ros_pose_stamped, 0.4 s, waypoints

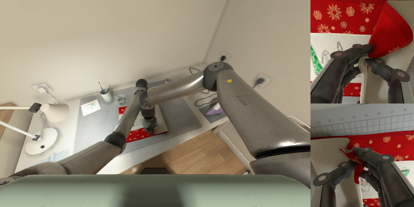R 435 38 816, 1 0 -100, -27 96 0, 1, tips 0 -17 143, 23 -9 142, 0 1 147, -23 -6 143. L 613 82 815, -1 0 -100, 26 -97 0, 2, tips 0 15 143, 23 10 142, 0 -5 147, -23 1 144. Base. Head 0 52. Camera 131 -1 1486, 61 0 -79, 0 -100 0
right_pose: {position: {x: 0.4353, y: 0.0375, z: 0.8164}, orientation: {x: -0.137, y: 0.991, z: 0.001, w: 0.006}}
right_gripper: {position: 0.0009}
right_thumb: {thumb_x: 0.0000, thumb_y: -0.0175, thumb_z: 0.1434}
right_index: {index_x: 0.0230, index_y: -0.0094, index_z: 0.1420}
right_middle: {middle_x: 0.0000, middle_y: 0.0011, middle_z: 0.1466}
right_ring: {ring_x: -0.0230, ring_y: -0.0063, ring_z: 0.1435}
left_pose: {position: {x: 0.6133, y: 0.0816, z: 0.8155}, orientation: {x: 0.992, y: 0.130, z: -0.004, w: 0.001}}
left_gripper: {position: 0.0017}
left_thumb: {thumb_x: 0.0000, thumb_y: 0.0146, thumb_z: 0.1429}
left_index: {index_x: 0.0230, index_y: 0.0098, index_z: 0.1419}
left_middle: {middle_x: 0.0000, middle_y: -0.0048, middle_z: 0.1468}
left_ring: {ring_x: -0.0230, ring_y: 0.0010, ring_z: 0.1436}
base: {forward: 0.0000, left: 0.0000, turn_left: 0.000}
head: {pan: 0.000, tilt: 0.907}

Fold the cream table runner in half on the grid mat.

right_pose: {position: {x: 0.4344, y: 0.0380, z: 0.8157}, orientation: {x: -0.134, y: 0.991, z: -0.001, w: 0.007}}
right_gripper: {position: 0.0000}
right_thumb: {thumb_x: 0.0000, thumb_y: -0.0033, thumb_z: 0.1369}
right_index: {index_x: 0.0230, index_y: -0.0102, index_z: 0.1417}
right_middle: {middle_x: 0.0000, middle_y: -0.0107, middle_z: 0.1415}
right_ring: {ring_x: -0.0230, ring_y: -0.0107, ring_z: 0.1411}
left_pose: {position: {x: 0.6142, y: 0.0826, z: 0.8154}, orientation: {x: 0.992, y: 0.128, z: -0.002, w: -0.002}}
left_gripper: {position: 0.0000}
left_thumb: {thumb_x: 0.0000, thumb_y: -0.0010, thumb_z: 0.1357}
left_index: {index_x: 0.0230, index_y: 0.0107, index_z: 0.1409}
left_middle: {middle_x: 0.0000, middle_y: 0.0095, middle_z: 0.1406}
left_ring: {ring_x: -0.0230, ring_y: 0.0051, ring_z: 0.1417}
base: {forward: -0.0252, left: 0.0896, turn_left: 0.000}
head: {pan: -0.002, tilt: 0.907}
